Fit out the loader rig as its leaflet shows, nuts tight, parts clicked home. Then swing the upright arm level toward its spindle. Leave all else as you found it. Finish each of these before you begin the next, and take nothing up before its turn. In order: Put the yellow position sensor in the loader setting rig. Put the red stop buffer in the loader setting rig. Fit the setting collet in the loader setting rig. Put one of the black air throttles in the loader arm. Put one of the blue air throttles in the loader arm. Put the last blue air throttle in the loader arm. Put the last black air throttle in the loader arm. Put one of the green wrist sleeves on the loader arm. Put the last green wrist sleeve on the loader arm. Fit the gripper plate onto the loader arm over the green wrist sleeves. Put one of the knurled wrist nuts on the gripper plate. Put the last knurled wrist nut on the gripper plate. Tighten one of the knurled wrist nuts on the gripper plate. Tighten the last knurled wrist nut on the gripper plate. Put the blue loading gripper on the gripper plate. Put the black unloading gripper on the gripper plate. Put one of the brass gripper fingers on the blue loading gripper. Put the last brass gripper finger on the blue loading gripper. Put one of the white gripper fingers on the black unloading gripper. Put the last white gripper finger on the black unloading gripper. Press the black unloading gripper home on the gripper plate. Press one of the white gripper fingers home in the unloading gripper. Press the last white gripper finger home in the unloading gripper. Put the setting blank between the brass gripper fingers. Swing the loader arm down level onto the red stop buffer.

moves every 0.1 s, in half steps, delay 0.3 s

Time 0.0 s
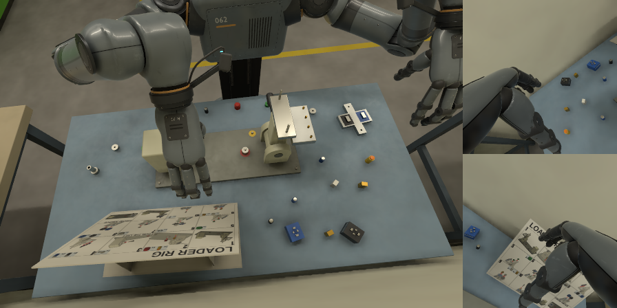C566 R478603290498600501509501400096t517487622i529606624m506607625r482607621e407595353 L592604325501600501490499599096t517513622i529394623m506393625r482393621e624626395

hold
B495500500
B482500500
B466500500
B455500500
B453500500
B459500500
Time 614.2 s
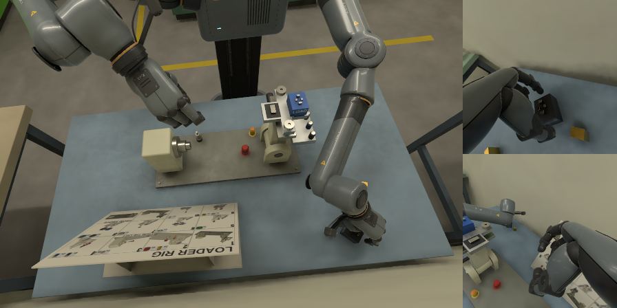C566 R473601319532593516542501409017t517523607i526569609m506544575r487540566e384571395 L581678263502600500411502546043t516494624i527413625m506456575r487460567e577613363

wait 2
Lt501495500i500503500
hold
Li500503500
Lt500497500i500503500
Li500504500
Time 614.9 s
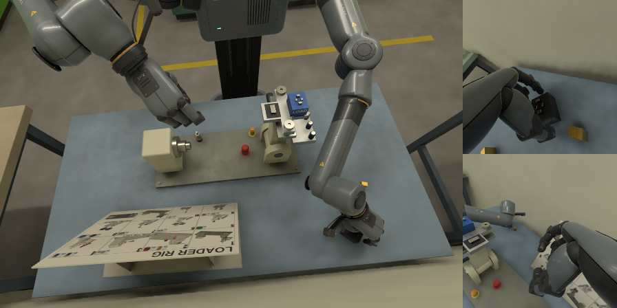C566 R473601319532593516542501409017t517523607i526569609m506544575r487540566e384571395 L581680263502600500411502546040t517491624i527414625m506456575r487460567e576614363

Lt500498500i500504500
Lt500498500i500504500
Lt500497500i500505500
Lt500497500i500505500
Lt500496500i500506500
Lt500496500i500501500
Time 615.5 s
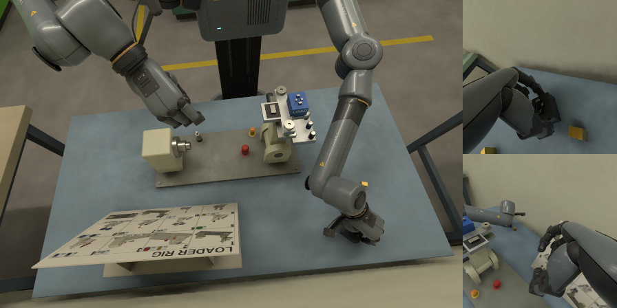C566 R473601319532593516542501409017t517523607i526569609m506544575r487540566e384571395 L581680263502600500411502546031t517486624i526422625m506456575r487460567e576614363

Li500506499
Lt501488498i499513497m500500497r500500497
Lt501481497i498521495
Lt501479496i498521495m500500497r500500497
Lt502478496i498522494m500500497r500500497
Lm500500497r500500497
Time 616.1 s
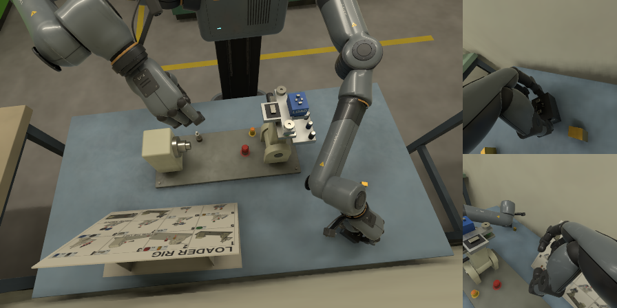C566 R473601319532593516542501409017t517523607i526569609m506544575r487540566e384571395 L581680263502600500411502546027t517484624i526425625m506456574r487459566e576614363

Lt505478496m500500497r500500497
Lm500500497r500500497
hold
Lm500500497r500499497
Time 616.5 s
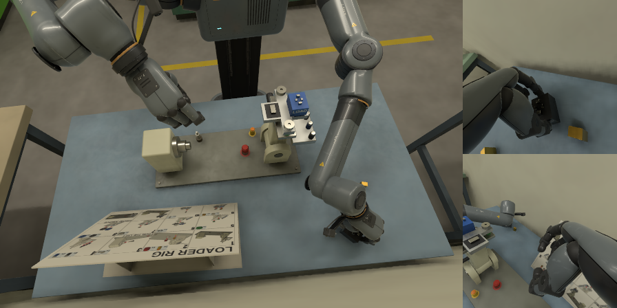C566 R473601319532593516542501409017t517523607i526569609m506544575r487540566e384571395 L581680263502600500411502546026t514484623i526426625m506456570r487459562e576614363

L500498500
L500494500
L500486500m500499498r500499499e508486498
L500476500
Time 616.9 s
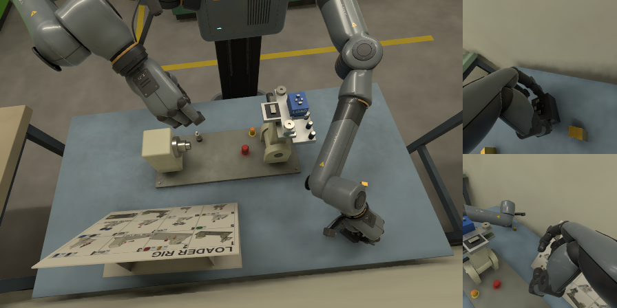C566 R473601319532593516542501409017t517523607i526569609m506544575r487540566e384571395 L581680263502600500411502546026t515484624i526426625m506456566r487459558e576614363

L500468500
L502462501
L498458503502502501500
L494450510502504501500
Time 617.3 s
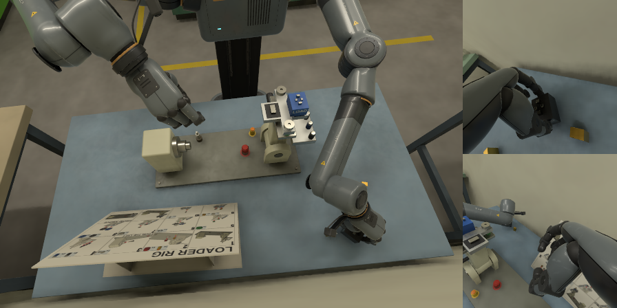C566 R473601319532593516542501409017t517523607i526569609m506544575r487540566e384571394 L581677263502600500411502546027t515484624i526426625m506455564r487458557e577612363

L487438518502508501500
L485428526502514501500
L482422531501516503500t505478495e556456523
L481420533501516503500
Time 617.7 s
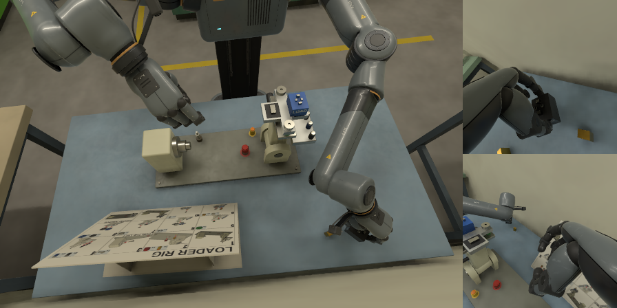C566 R473601319532593516542501409017t517523607i526569609m506544575r487540566e384571394 L581667264502600500412501548027t515484624i526426625m506455563r486458557e585606365

L477420533502516501500
L471420534502516501500
L466420536502518501500
L457424538503518502500e521462516
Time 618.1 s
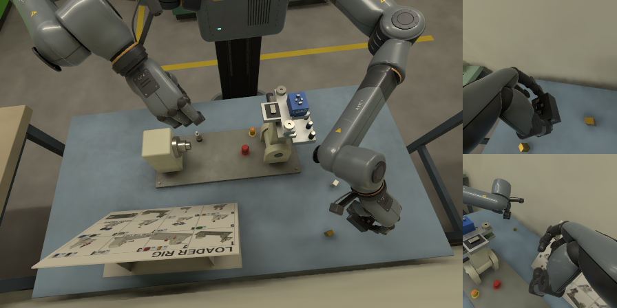C566 R473601319532593516543501410017t517523607i526569609m506544575r487540566e385571394 L577650271501600500418501558027t516484623i526426625m506455563r486458557e595597369

L451428541502516501500
L445430542502516501500
L444432541502518501500
L442430540502518501500
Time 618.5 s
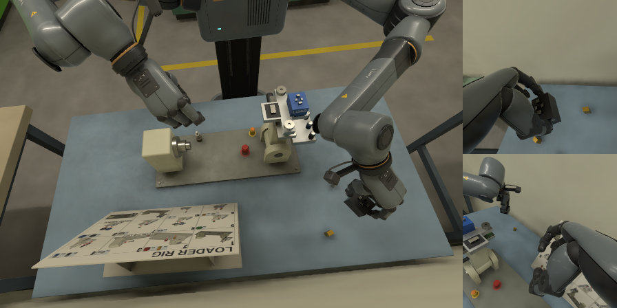C566 R473601319532593516543501409017t517523607i526569609m506544575r487540566e385571394 L569634278500600501427500568027t517484623i526426625m506455563r486458557e600590373

L441428542502518501500e498466503
L443428543502518501500
L445430542500516500500
L446434545500516500500
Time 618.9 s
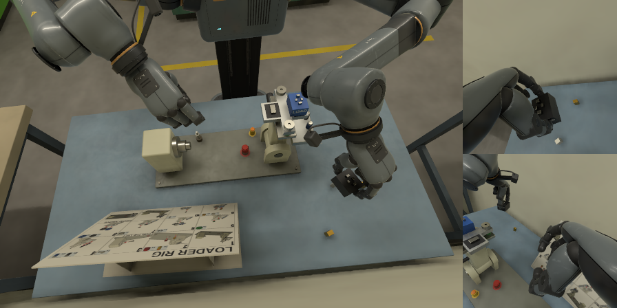C566 R473601319532593516543501409017t517523607i526569609m506544575r487540566e384571394 L556619287500600501436499577027t517484623i526426625m506455563r486458557e601584375

L447444548500518500500
L449462552502516501500
L451478557500514500500e499484506
L452490560500514500500
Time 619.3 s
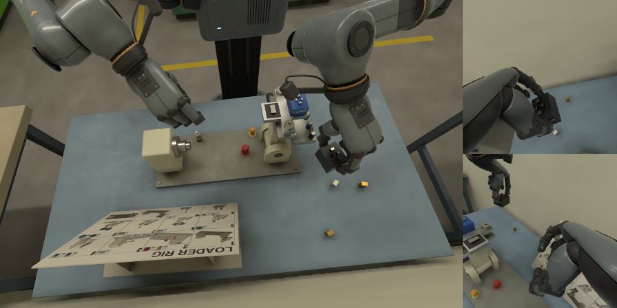C566 R473601319532593516543501409017t517523607i526569609m506544575r487540566e384571395 L545604297500600500446500584027t517484623i526426625m506455563r486458557e600578375

L453498561500514500500
L453500561500514500500
L455500562498514499500e500482504
L456500560498512499500e498468511
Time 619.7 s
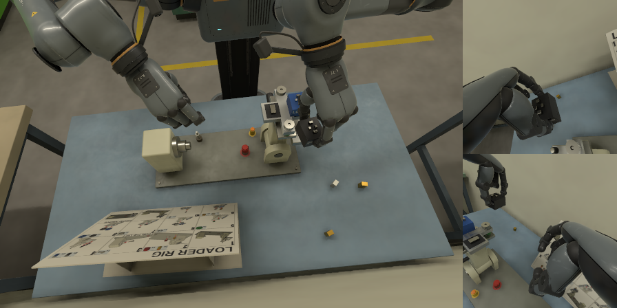C566 R473601319532593516542501409017t517523607i526569609m506544575r487540566e385572394 L534600309501600500456500590027t517484623i526426625m506455563r486458557e600576376

L465504553500510500500
L474510545502508501500
L484514535
L495520525501502498500
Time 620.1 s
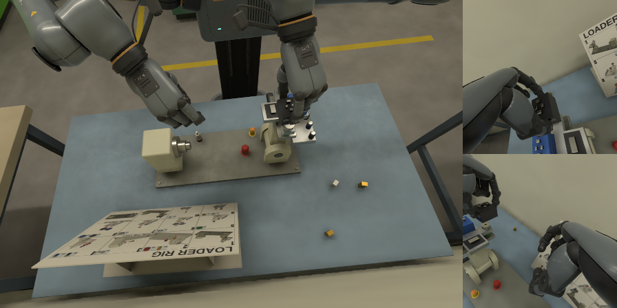C566 R473601319532594516543501409017t517523607i526569609m506544575r487540566e385572394 L524601322501600498465502594027t517484623i526426625m506455563r486458557e600572377

L498522520
L497522517
L496518514
L499516509
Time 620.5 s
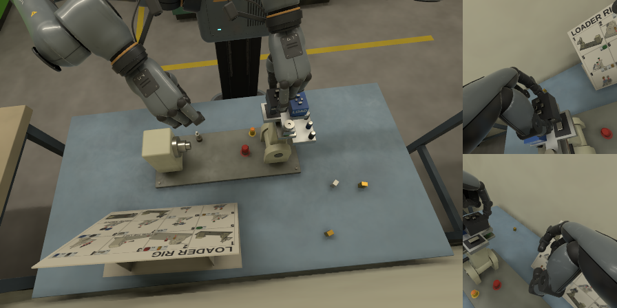C566 R473601319532593516542501409017t517523607i526569609m506544575r487540566e385572394 L522605329502600498468502595027t517484623i526426625m506455563r486458557e601573377

L500512504
L500508500
L500504500
hold
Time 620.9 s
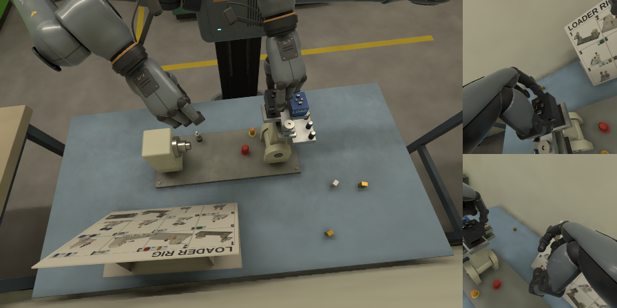C566 R473601319532593516542501409017t517523607i526569609m506544575r487540566e385572394 L521609332502600499468502595027t517484623i526426625m506455563r486458557e601575377

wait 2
L500500500
L500502500e502494504
L500504500500502500500
L502504501
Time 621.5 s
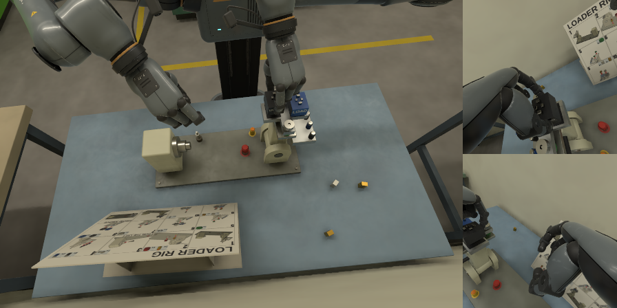C566 R473601319532593516542501409017t517523607i526569609m506544575r487540566e385572394 L521610332502600499468502595027t517484623i526426625m506455563r486458557e601575377

L502504501500502500500
L500506500500504500500
L499506502
L499504502
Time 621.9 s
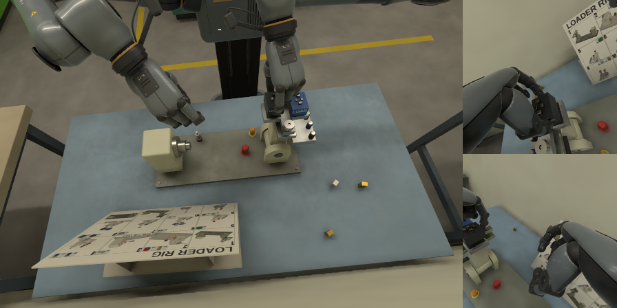C566 R473601319532593516542501409017t517523607i526569609m506544575r487540566e385572394 L521611332502600499469502595027t517484623i526426625m506455563r486458557e602574378

L500504500
L500504500
L500504500
L499504502
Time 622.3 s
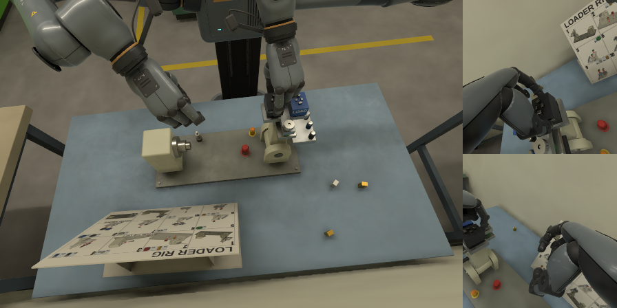C566 R473601319532593516542501409017t517523607i526569609m506544575r487540566e385572394 L521612332502600499470502595027t517484623i526426625m506455563r486458557e602575378

L499504502t505478495i498522494
L500504500
L500504500
L500504500
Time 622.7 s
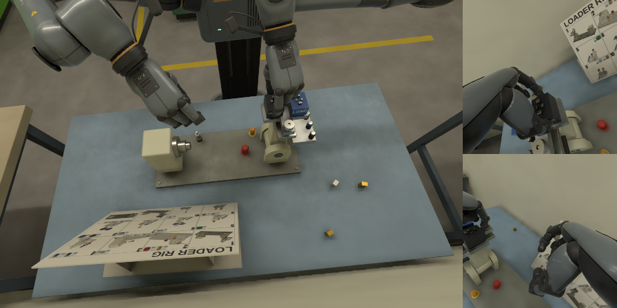C566 R473601319532593516542501409017t517523607i526569609m506544575r487540566e385572394 L521613332502600499470502595024t517482623i526428625m506455563r486458557e602576378

L500504500
L499506502
L499506502
L500508500
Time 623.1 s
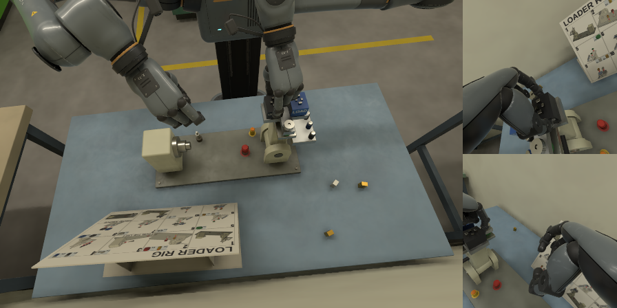C566 R473601319532593516542501409017t517523607i526569609m506544575r487540566e385572394 L521614332502600499470502595024t518482623i526428625m506455563r486458557e602576378

L500508500
L500508500
Lt503479496
hold
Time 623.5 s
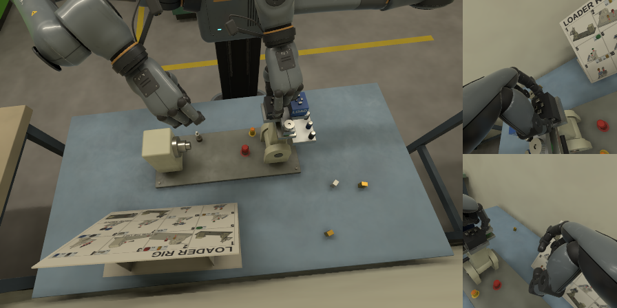C566 R473601319532594516543501409017t517523607i526569609m506544575r487540566e385572394 L521615332502600498470502595024t518482623i526427625m506455563r486458557e602577378

hold
hold
L500506500
L500504500
L500502500
L500500500
L500498500
hold
L500496500
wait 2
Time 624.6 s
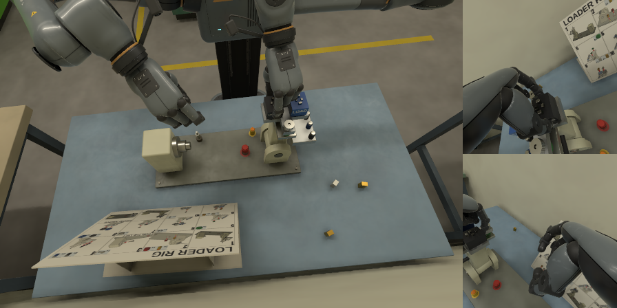C566 R473601319532593516542501409017t517523607i526569609m506544575r487540566e385572394 L521614332502600499470502595025t517483624i526428625m506455563r486458557e602576378

hold
Lt501489499i499511498
Lt500499500i500501500
Lt500501500i500499500
Lt500501500i500499500
Lt500502500i500498500
Lt500502500i500498500
Lt500508500i501491500m500501504r500501504
Lt500507500i501491500m500502507r500501505
Lt500505500m500502507r500501505
